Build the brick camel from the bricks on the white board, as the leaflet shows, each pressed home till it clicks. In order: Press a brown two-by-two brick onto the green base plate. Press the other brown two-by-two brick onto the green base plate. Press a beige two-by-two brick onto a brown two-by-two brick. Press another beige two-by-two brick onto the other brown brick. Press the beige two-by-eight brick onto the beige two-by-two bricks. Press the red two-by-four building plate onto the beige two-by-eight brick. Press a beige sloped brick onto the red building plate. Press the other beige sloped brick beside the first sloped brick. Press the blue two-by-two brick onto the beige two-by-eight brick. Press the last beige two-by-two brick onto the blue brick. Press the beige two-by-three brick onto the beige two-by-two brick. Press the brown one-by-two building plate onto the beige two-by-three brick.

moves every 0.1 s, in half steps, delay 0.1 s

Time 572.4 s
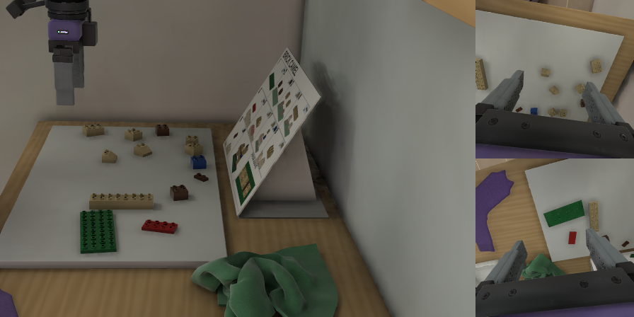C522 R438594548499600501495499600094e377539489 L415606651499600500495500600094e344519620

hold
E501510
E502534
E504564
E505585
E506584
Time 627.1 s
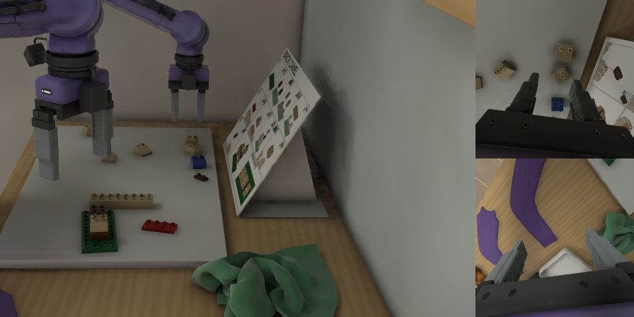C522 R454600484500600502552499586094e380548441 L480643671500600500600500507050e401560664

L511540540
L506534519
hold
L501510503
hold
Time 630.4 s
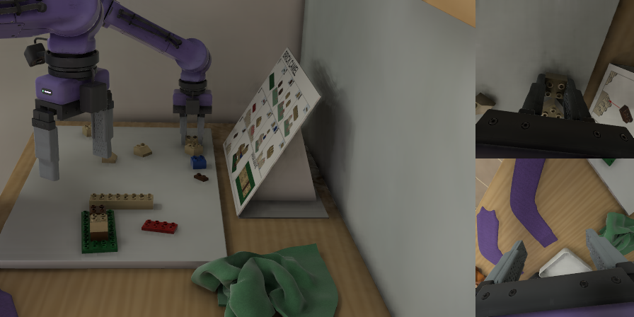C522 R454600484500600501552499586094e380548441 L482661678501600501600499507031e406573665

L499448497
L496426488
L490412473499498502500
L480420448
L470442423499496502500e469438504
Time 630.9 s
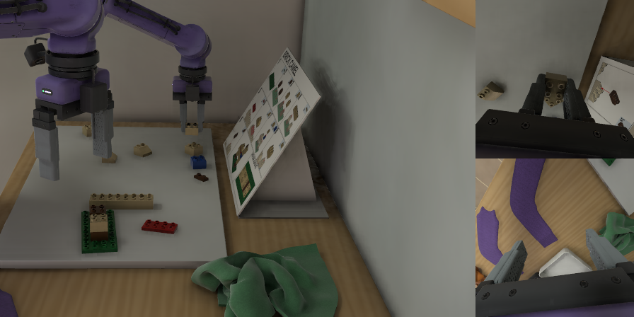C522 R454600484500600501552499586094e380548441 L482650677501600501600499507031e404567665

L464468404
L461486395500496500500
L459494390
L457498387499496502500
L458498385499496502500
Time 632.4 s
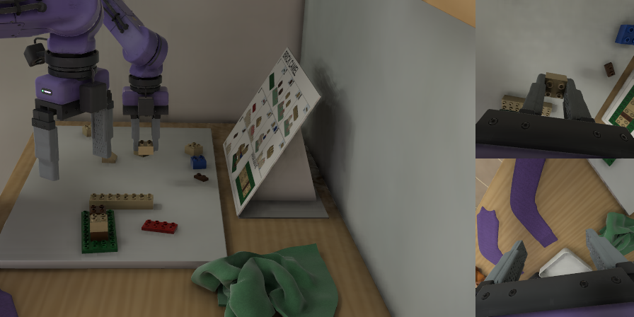C522 R454600484500600501552499586094e380548441 L460643615500600501599499515031e399541648

L459498390500496500500
L456498391
L456498391498496499500
L457498389498496499500
L457500387497496501500
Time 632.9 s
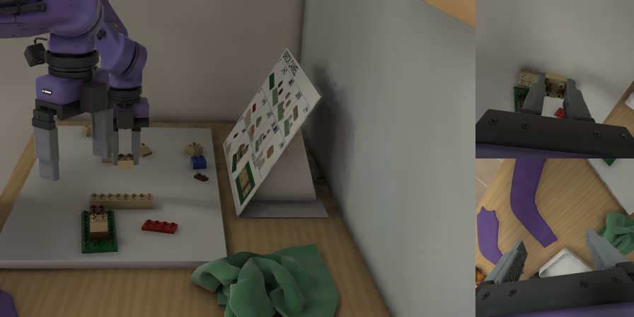C522 R454600484500600501552499586094e380548441 L452643593501600501599499517031e400537636

L459508388499496502500
L462518393499496502500
L468536416
L478546441
L488546468
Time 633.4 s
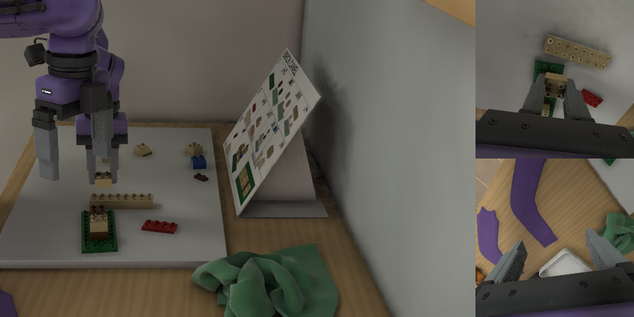C522 R454600484500600501552499586094e380548441 L444645572500600502598500520031e402536620

L494536487
L499522497
hold
hold
hold
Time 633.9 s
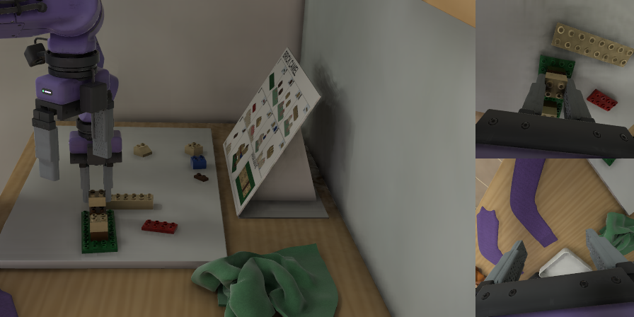C522 R454600484500600501552499586094e380548441 L443651568500600501598500520031e404539616

hold
L500504500
L500508500500498500500
L500510500
L500508500
hold
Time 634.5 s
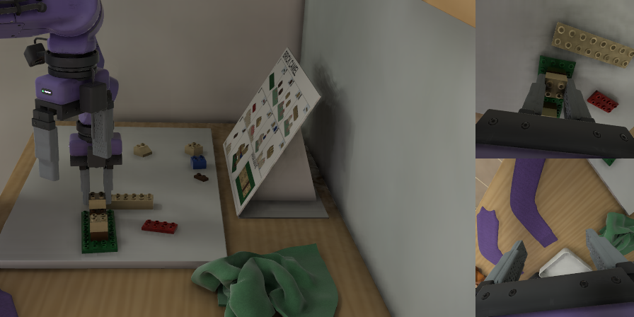C522 R454600484500600501552499586094e380548441 L443653568500600501598500521031e405540615

hold
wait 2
L500502500
L500506500
L500508500
L499508502
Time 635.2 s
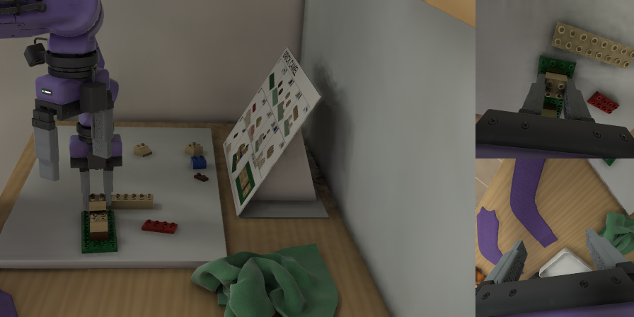C522 R454600484500600501552499586094e380548441 L443653568500600501598500521031e405540615

L499508502
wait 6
L501506503
L500506500
hold
L498506499
L497506501
hold
L497506503
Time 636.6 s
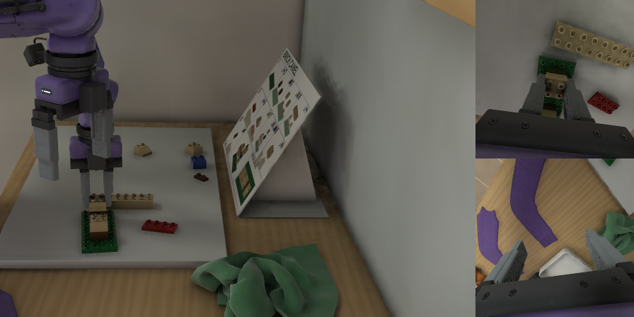C522 R454600484500600501552499586094e380548441 L443654568500600501598499521031e405540615

L497506503500500500500
hold
L498508506
L501506504
hold
L502506505
hold
L503508503
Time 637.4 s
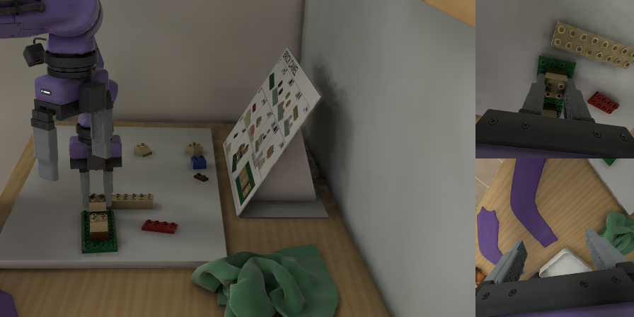C522 R454600484500600502552499586094e380548441 L443654568501600500598499521031e405540615

L504508501
L504506499
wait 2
L503506499
L501506496
hold
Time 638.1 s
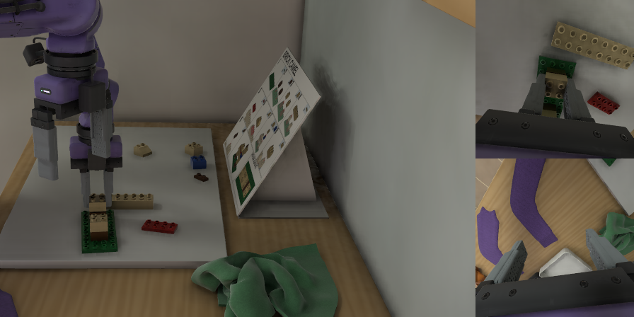C522 R454600484500600501552499586094e380548441 L443654568500600501598500521031e405541615

L499506497
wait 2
L496506499
hold
L496506501
hold
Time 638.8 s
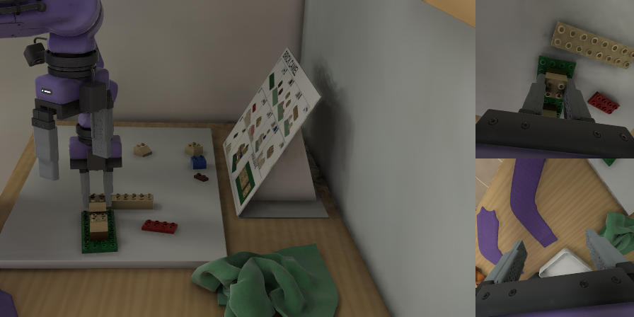C522 R454600484500600501552499586094e380548441 L443654568501600501598499521031e405540614

L497506503
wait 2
L498508506
L501506504
hold
L502508505
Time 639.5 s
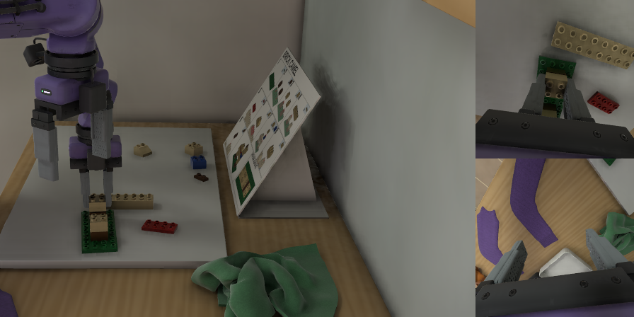C522 R454600484500600502552499586094e380548441 L443654568501600500598499521031e405540615

hold
L503506503
L504506501
hold
L504508499
hold
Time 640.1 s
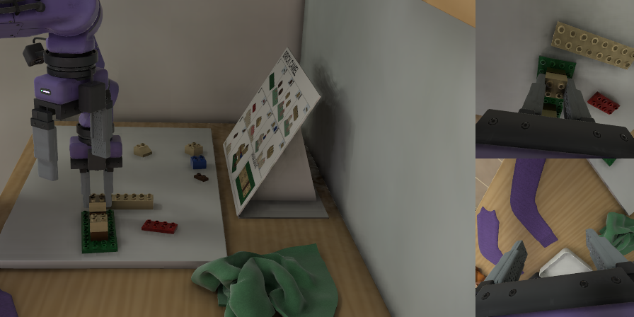C522 R454600484500600501552499586094e380548441 L443654568500600501598500521031e405541615

L503506499
hold
L500506500
hold
L503506499
L502506501
hold
L500506500500502500500
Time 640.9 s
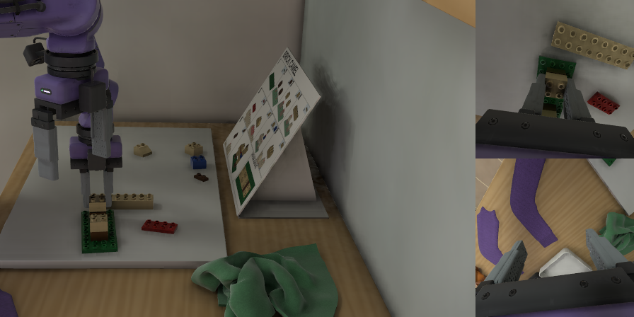C522 R454600484500600501552499586094e380548441 L443654568500600501598500521031e405541614

L501506498500504500500
L502506501500502500500
L502506501500496500500
L502506501500494500500
L501508498
L502506501500502500500
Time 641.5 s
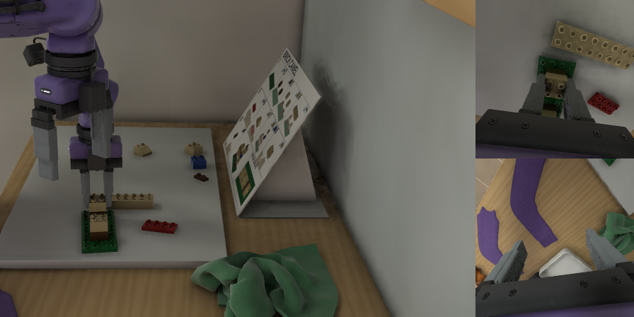C522 R454600484500600501552499586094e380548441 L443654568500600501598500522031e405541614

L502506501500506500500
L503506499
L501506498500500500500
L500506500500494500500
hold
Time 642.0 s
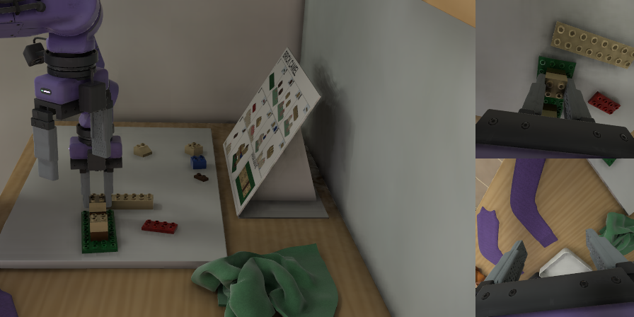C522 R454600484500600501552499586094e380548441 L443654568500600501598500520031e405541614

L501506498500498500500
L501506498500504500500
L500506500500506500500
L497506501
L500506500498498499500
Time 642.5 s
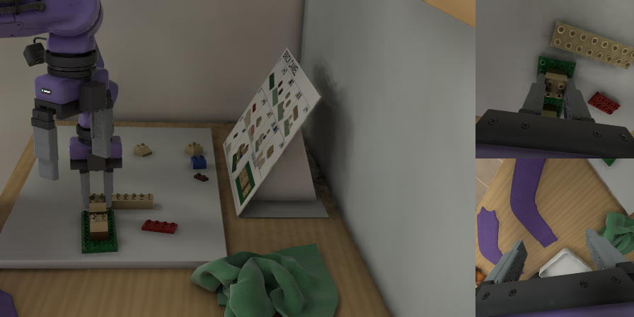C522 R454600484500600501552499586094e380548441 L443654568500600501598499520031e405541614

L500506500500494500500
L499506502
L499506502500500500500
L499506502500504500500
L501506503
